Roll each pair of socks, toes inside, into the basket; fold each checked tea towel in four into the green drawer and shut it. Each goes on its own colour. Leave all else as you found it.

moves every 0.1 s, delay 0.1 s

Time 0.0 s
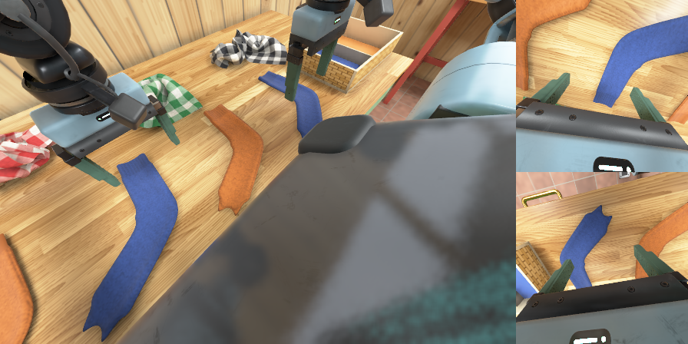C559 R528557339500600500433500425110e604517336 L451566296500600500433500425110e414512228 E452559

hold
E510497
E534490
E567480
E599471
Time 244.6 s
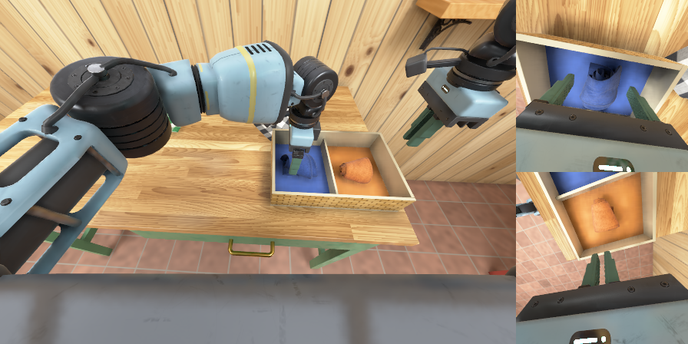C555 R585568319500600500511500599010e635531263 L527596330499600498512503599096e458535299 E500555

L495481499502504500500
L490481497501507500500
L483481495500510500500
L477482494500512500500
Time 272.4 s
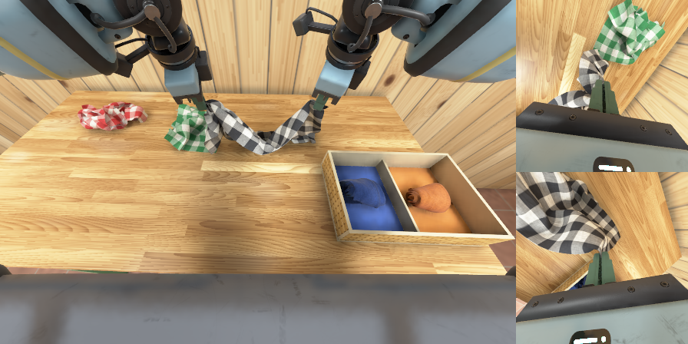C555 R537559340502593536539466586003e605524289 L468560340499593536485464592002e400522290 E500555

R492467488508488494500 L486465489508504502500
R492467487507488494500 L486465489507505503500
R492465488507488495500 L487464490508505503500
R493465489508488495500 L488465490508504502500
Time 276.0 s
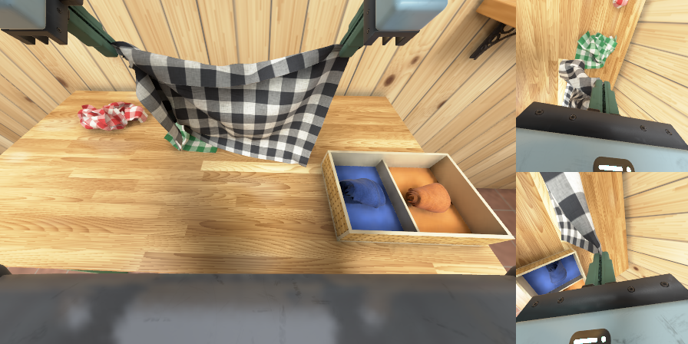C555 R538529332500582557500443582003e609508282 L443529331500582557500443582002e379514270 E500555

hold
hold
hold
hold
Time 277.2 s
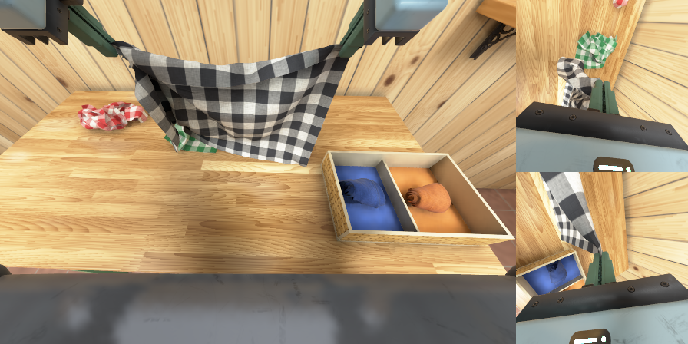C555 R538529332500582557500443582003e609508282 L443529331500582557500443582002e379513270 E500555

L500499500499513509500
L500500500499516510500
L500501499499516510500
L500501499499516510500e500497498
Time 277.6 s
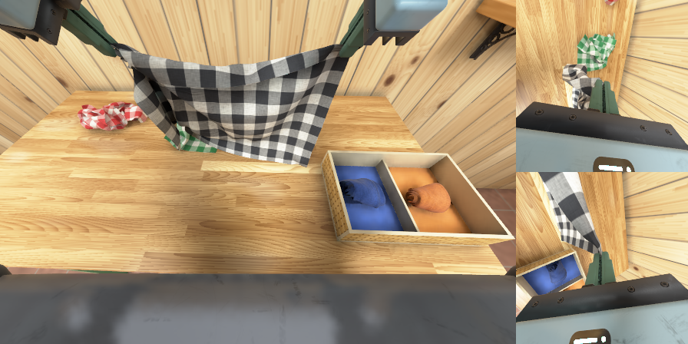C555 R538529332500582557500443582003e609508282 L443529331500583556522446581002e379513270 E500555

L500500500499516510500
L500500500499515510500
L501500499499515511500
L501500500499516510500
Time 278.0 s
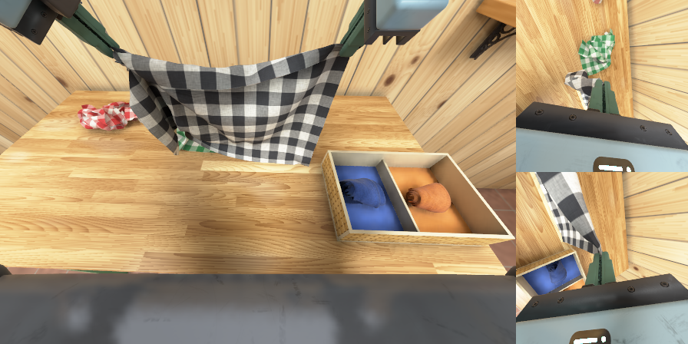C555 R538529332500582557500443582003e609508282 L443529330500584554549453573002e379513269 E500555

L501499500499516510500
L500499500499516510500
L500499499499516510500
L500500499499516510500
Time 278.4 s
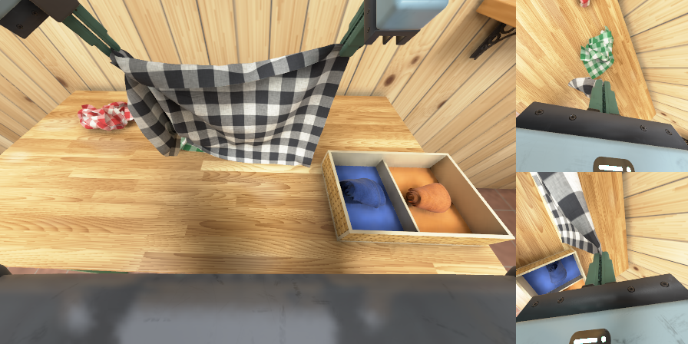C555 R538529332500582557500443582003e609508282 L443529330500585553572463559002e380512270 E500555

L500500500499516510500
L500500501498516509500
L501500501498516509500
L501501501498516509500e501497500
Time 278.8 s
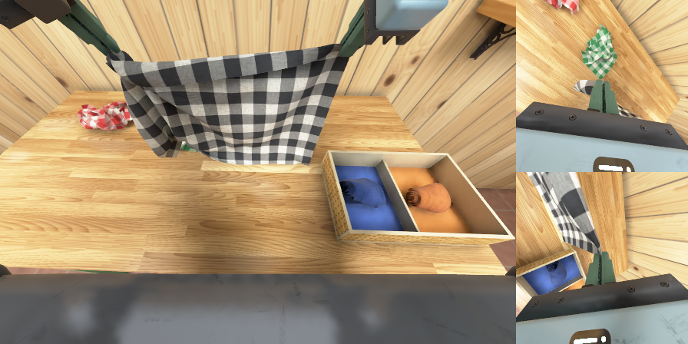C555 R538529332500582557500443582003e609508282 L443529330500586551588476540002e380512271 E500555

L500501500498516509500
L500500499499516509500
L500500500499516509500
L500499500499516510500
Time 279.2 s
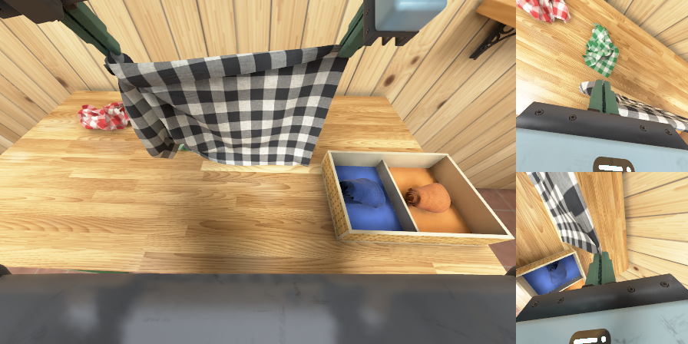C555 R538529332500582557500443582003e609508282 L443529330501587549598490517002e381512271 E500555

L499499500498515509500
L499500499499509505500
L500500500500503502500
L500500500
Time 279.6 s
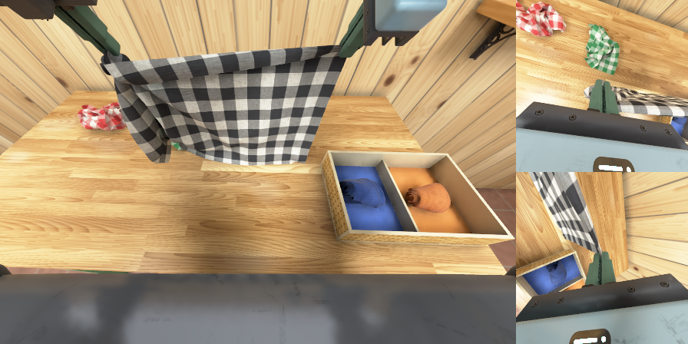C555 R538529332500582557500443582003e609509282 L443529330500588547600500500002e381512272 E500555

hold
hold
hold
hold
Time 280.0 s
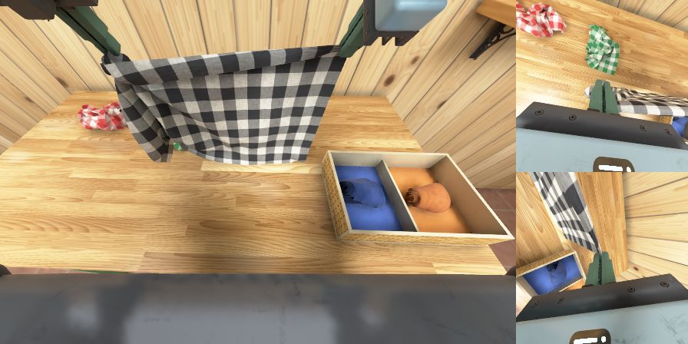C555 R538529332500582557500443582003e609509282 L443529331500588547600500500002e381512272 E500555

hold
hold
hold
hold
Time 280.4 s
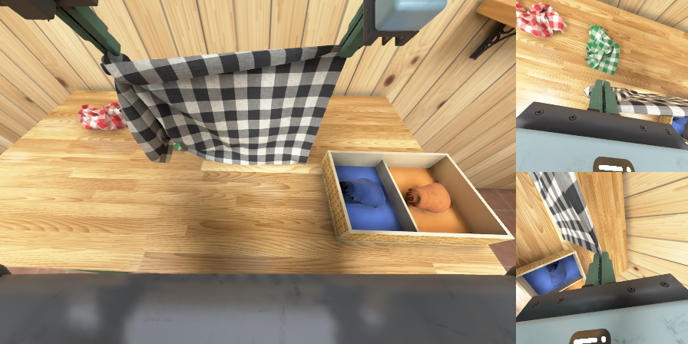C555 R538529332500582557500443582003e609509282 L443529331500588547600500501002e381512272 E500555

hold
B496501500
B484505501
B469509502
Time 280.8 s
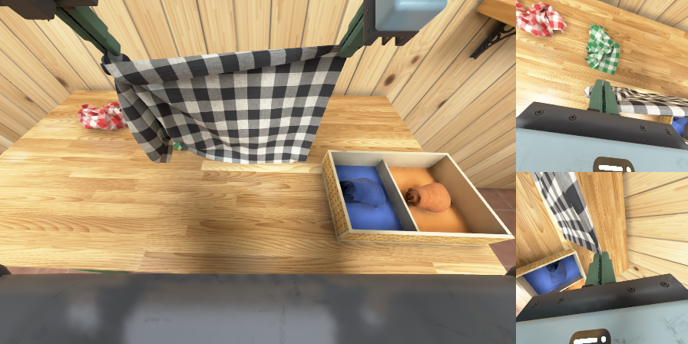C555 R538530332499582557500443582003e609508282 L443529330500588547600500501002e381512272 E500555

B457513502
B454514502
B458513501
B471509501
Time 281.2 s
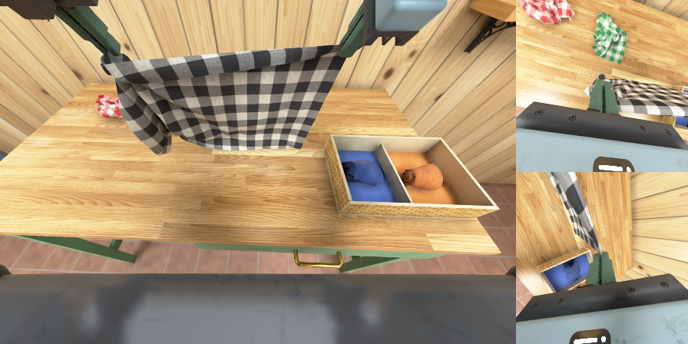C554 R538529332500582558500442582003e610509285 L443529331500588548600500501002e383512275 E500555

B487504501
hold
hold
hold
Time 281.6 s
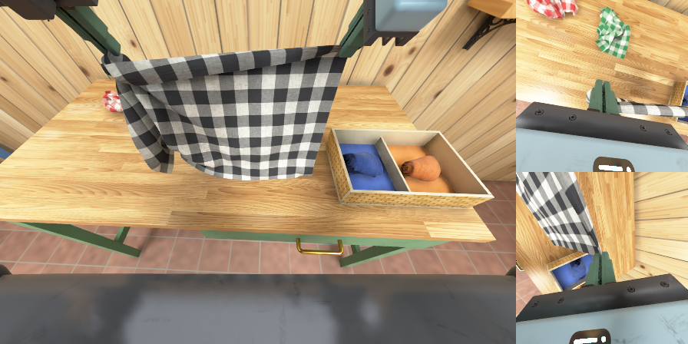C555 R538529332500582557500443582003e609508282 L443529330500588547600500500002e381512271 E500555

hold
hold
hold
hold
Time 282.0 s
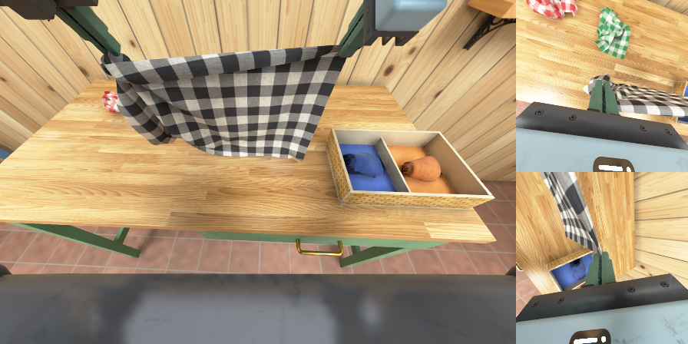C555 R538529332500582557500443582003e609509282 L443529331500588547600500501002e382512272 E500555

hold
hold
hold
R500500500
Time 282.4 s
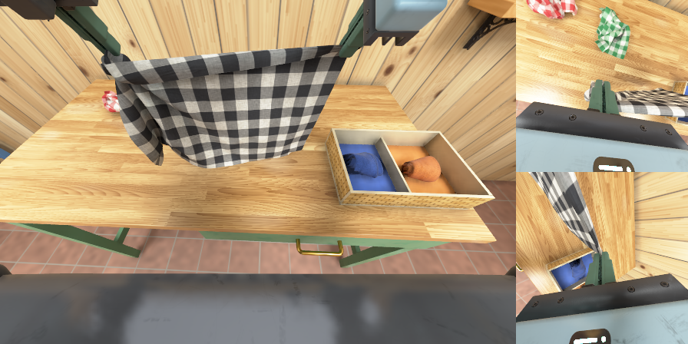C555 R538529332500582557500443582003e609509282 L443529331500588547600500501002e381512272 E500555

hold
L500500500
hold
hold
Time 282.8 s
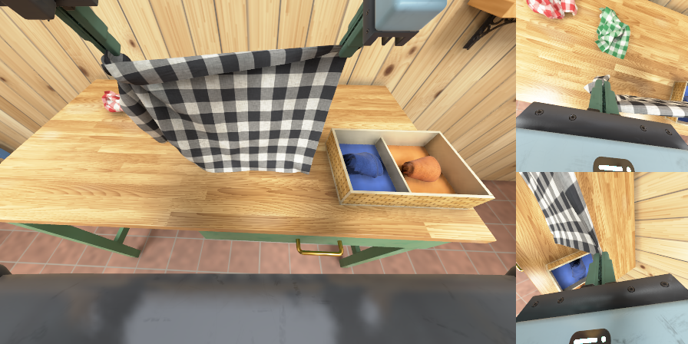C555 R538529332500582557500443582003e609508282 L443529331500588547600500501002e381512272 E500555

hold
hold
hold
hold
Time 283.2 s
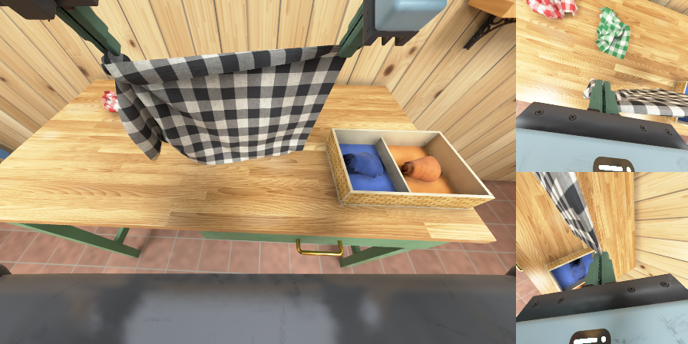C555 R538529332500582557500443582003e609508282 L443529331500588547600500501002e381512272 E500555

hold
hold
hold
hold
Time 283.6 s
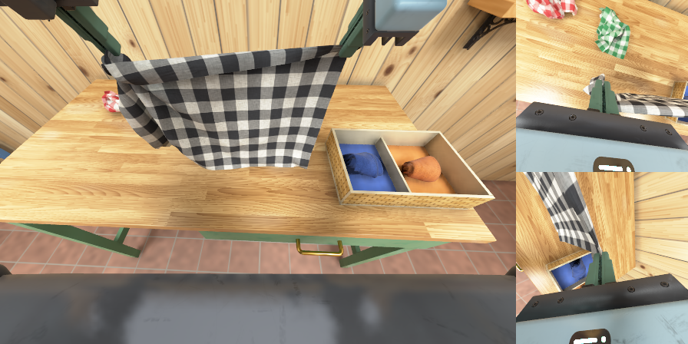C555 R538529332500582557500443582003e609508282 L444529331500588547600500501002e381512272 E500555

hold
hold
hold
hold
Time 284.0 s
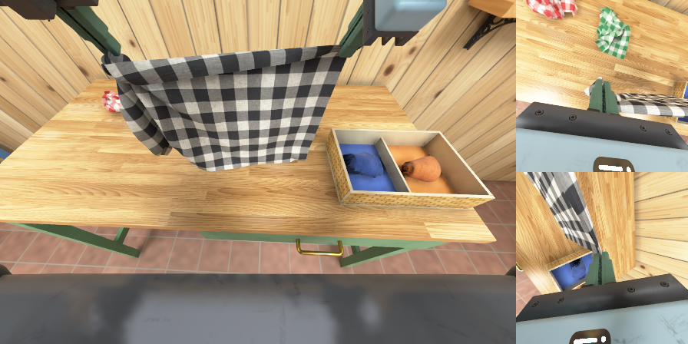C555 R538529332500582557500443582003e609508282 L444529331500588547600500501002e381512272 E500555

hold
hold
hold
hold
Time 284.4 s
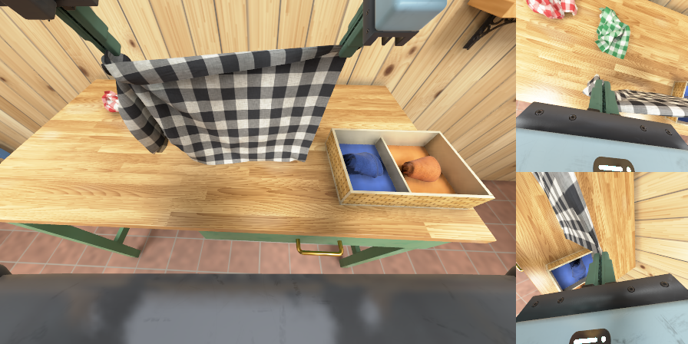C555 R538529332500582557500443582003e609508282 L444529331500588547600500501002e381512272 E500555

hold
hold
hold
hold
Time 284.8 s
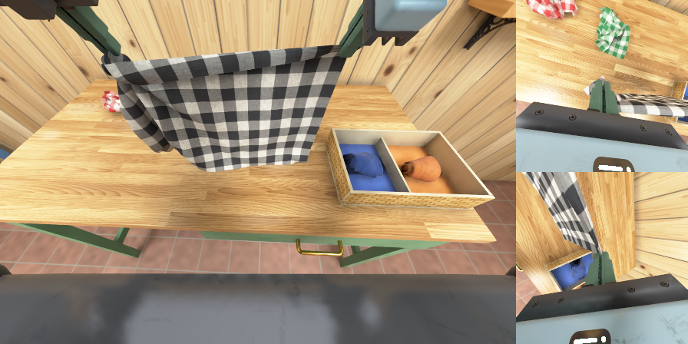C555 R538529332500582557500443582003e609508282 L444529331500588547600500501002e381512272 E500555

hold
hold
hold
hold
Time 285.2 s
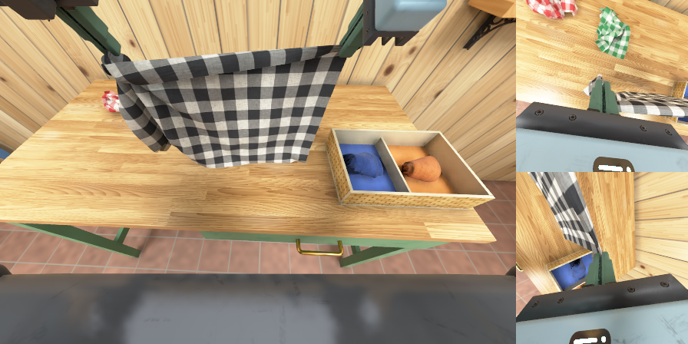C555 R538529332500582557500443582003e609508282 L444529331500588547600500501002e381512272 E500555

hold
hold
hold
hold
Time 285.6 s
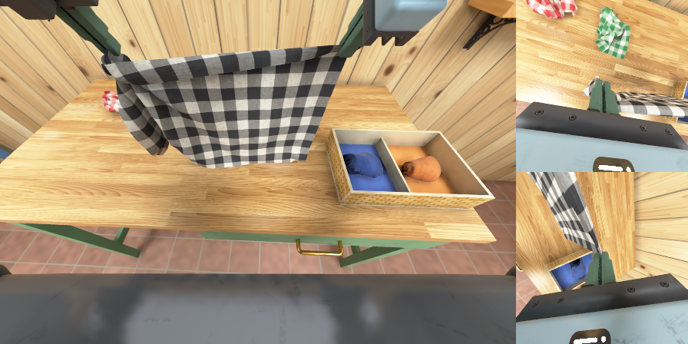C555 R538529332500582557500443582003e609508282 L444529331500588547600500501002e381512272 E500555

hold
hold
hold
hold
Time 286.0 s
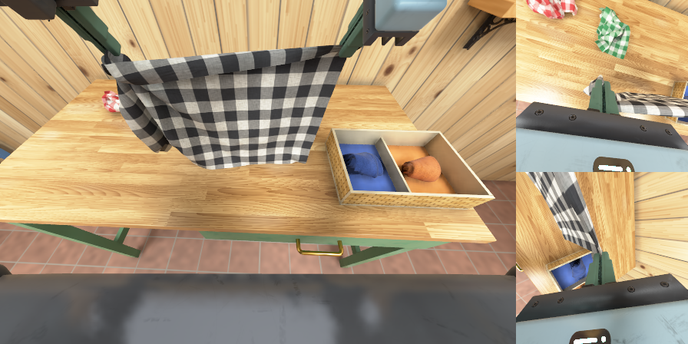C555 R538529332500582557500443582003e609508282 L444529331500588547600500501002e381512272 E500555

hold
hold
hold
hold
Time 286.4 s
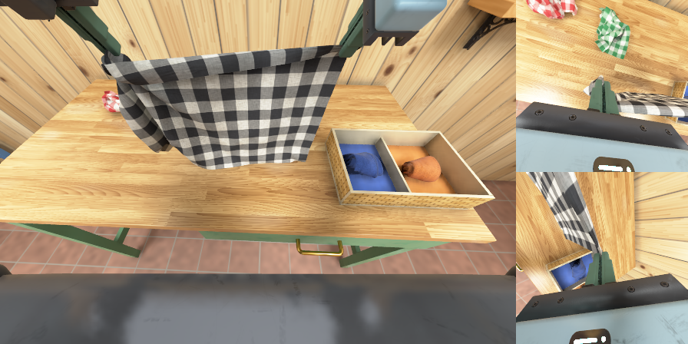C555 R538529332500582557500443582003e609508282 L444529331500588547600500501002e381512272 E500555

hold
hold
hold
hold
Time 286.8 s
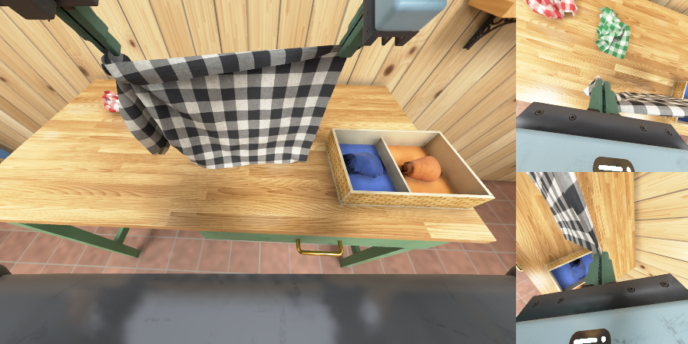C555 R538529332500582557500443582003e609508282 L444529331500588547600500501002e381512272 E500555

hold
hold
hold
hold
hold
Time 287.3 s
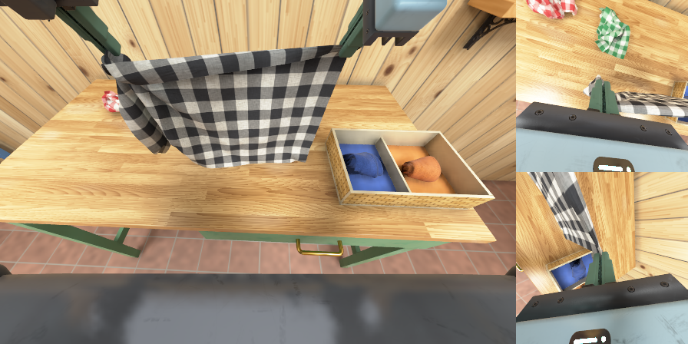C555 R538529332500582557500443582003e609508282 L444529331500588547600500501002e381512272 E500555

hold
hold
hold
hold
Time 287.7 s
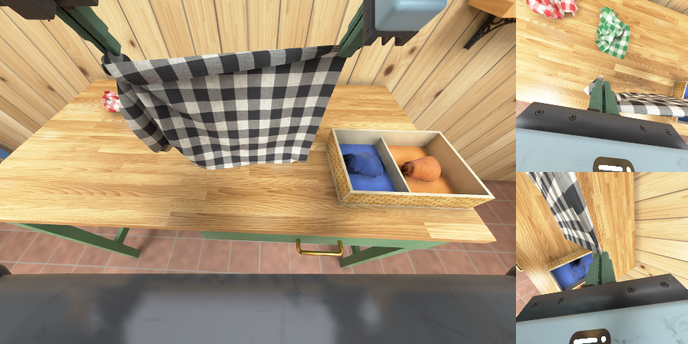C555 R538529332500582557500443582003e609508282 L444529331500588547600500501002e381512272 E500555

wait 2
B495502500
B483508499
B468515499
B458520499
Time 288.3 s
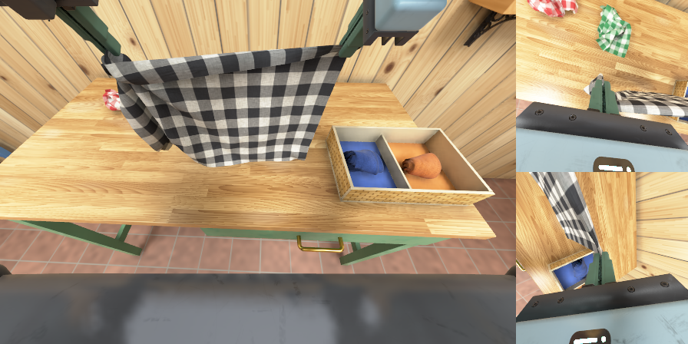C555 R537530332499582557501443582003e609508282 L443529330499588547600500501002e382512272 E500555

B454522498
B458520498
B468515499
B484508500
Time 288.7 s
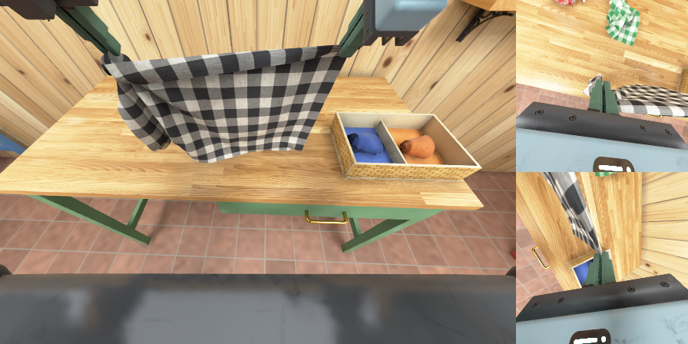C554 R538529332500582558500442582003e610509285 L444529331500588548600500500002e383512274 E500555

hold
hold
hold
hold
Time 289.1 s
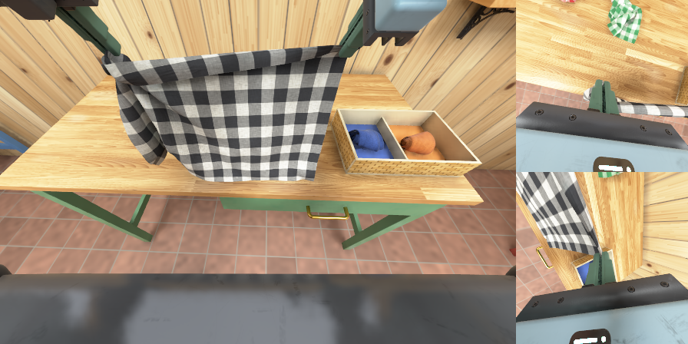C555 R538530332500582557500443582003e608508281 L444529330500588547600500501002e381512271 E500555

hold
hold
hold
hold
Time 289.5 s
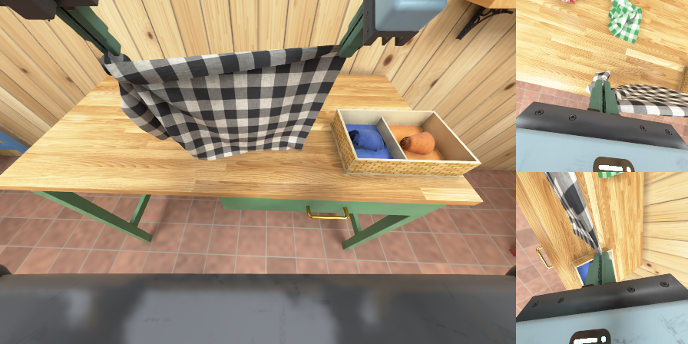C555 R538529332500582557500443582003e609508282 L444529331500588547600500501002e381512272 E500555

hold
hold
R500500500
hold
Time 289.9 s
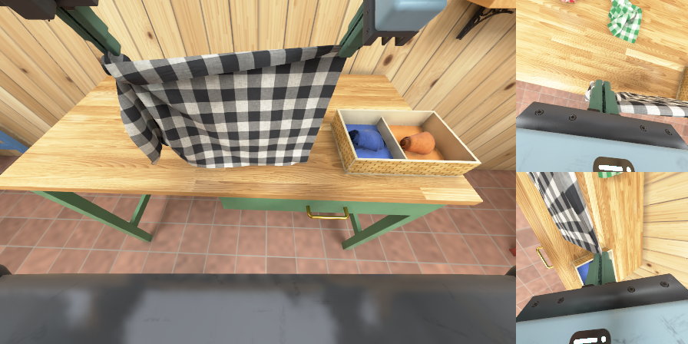C555 R538529332500582557500443582003e609508282 L444529331500588547600500501002e381512272 E500555

hold
hold
hold
hold
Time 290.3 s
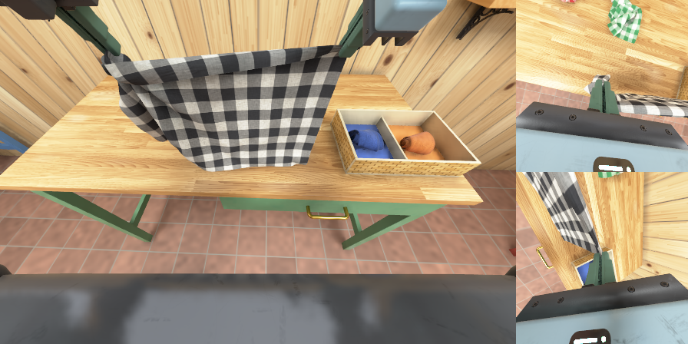C555 R537529332500582557500443582003e609508282 L444529331500588547600500501002e381512272 E500555

hold
hold
hold
hold
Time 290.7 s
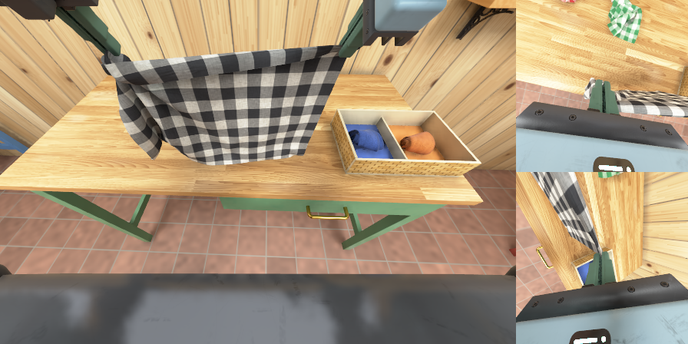C555 R537529332500582557500443582003e609508282 L443529331500588547600500501002e381512272 E500555

hold
hold
hold
hold
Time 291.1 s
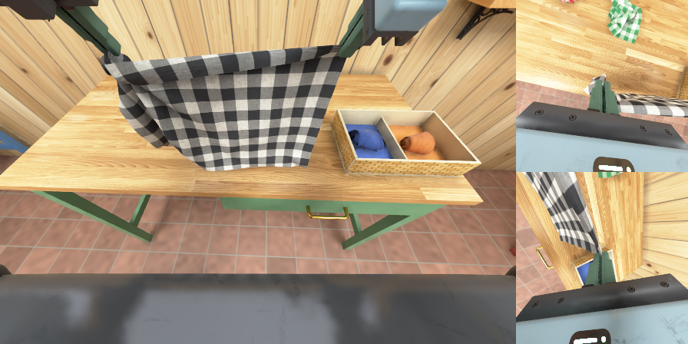C555 R537529332500582557500443582003e609508282 L444529331500588547600500501002e381512272 E500555

hold
hold
hold
hold
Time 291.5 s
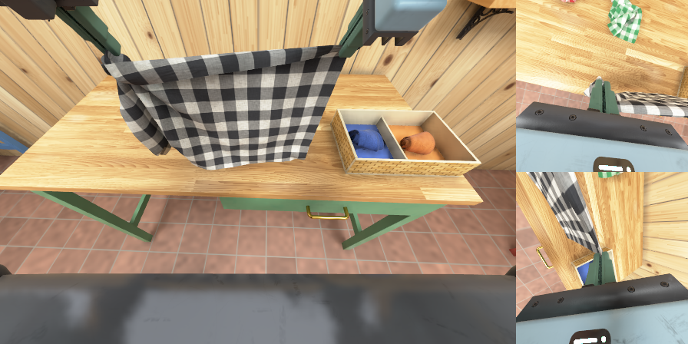C555 R537529332500582557500443582003e609508282 L444529331500588547600500501002e381512272 E500555

hold
hold
hold
hold
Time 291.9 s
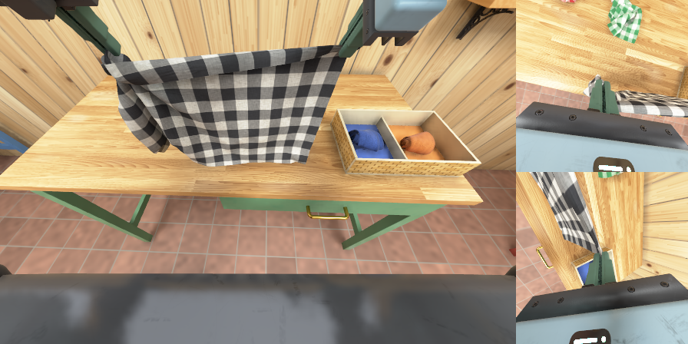C555 R537529332500582557500443582003e609508282 L444529331500588547600500501002e381512272 E500555

hold
hold
hold
hold
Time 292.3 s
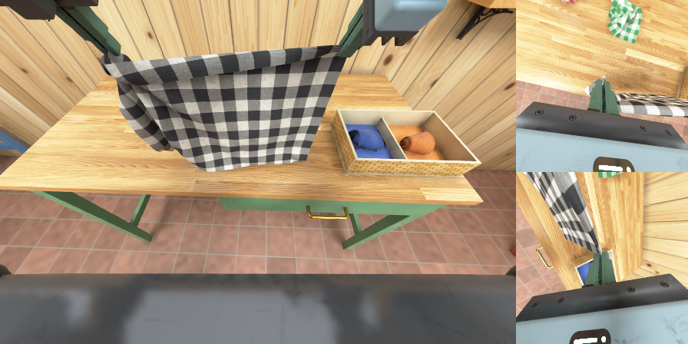C555 R537529332500582557500443582003e609508282 L444529331500588547600500501002e381512272 E500555

hold
hold
hold
hold
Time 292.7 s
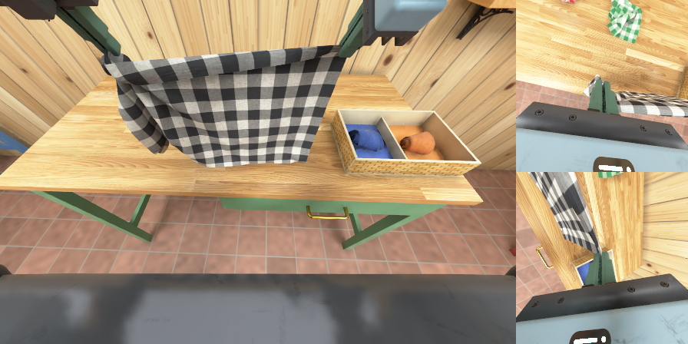C555 R537529332500582557500443582003e609508282 L444529331500588547600500501002e381512272 E500555

hold
hold
hold
hold
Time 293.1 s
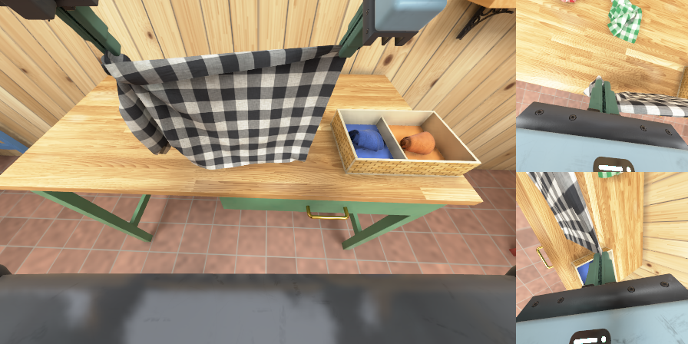C555 R537529332500582557500443582003e609508282 L444529331500588547600500501002e381512272 E500555

hold
hold
hold
hold
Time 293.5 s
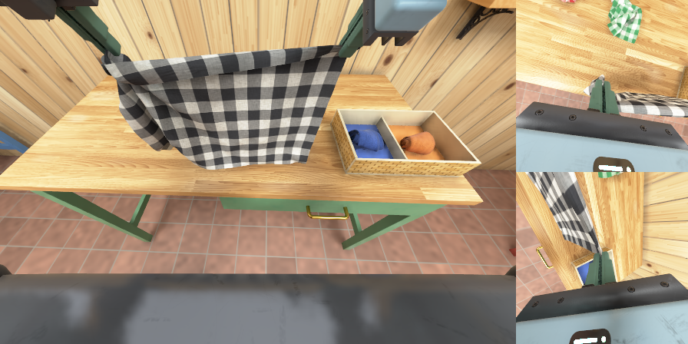C555 R537529332500582557500443582003e609508282 L444529331500588547600500501002e381512272 E500555

hold
hold
hold
R508500492496500500500 L509500493498500500500
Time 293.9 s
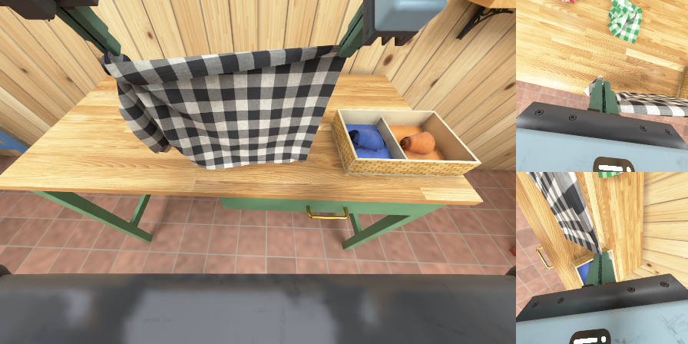C555 R537529332500582557500443582003e609508282 L444529331500588547600500501002e381512272 E500555

R517500483491500500500 L518500485496500500500
R523500480489500500500 L523500481495501500500
R523502480489500499500 L523501481494501500500
R519502479490500499500 L519502480494500500500
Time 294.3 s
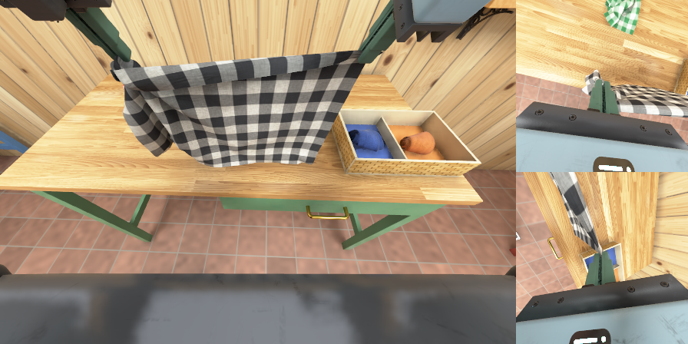C555 R545530325500588547500453588003e613509279 L451529324500591542600500500002e385510274 E500555

R514502478490500500500 L515502479494500500500
R510503475491500500500 L509502476494501500500
R506503473492500499500 L505503474493501500500
R502504474493500499500 L501505473493500500500
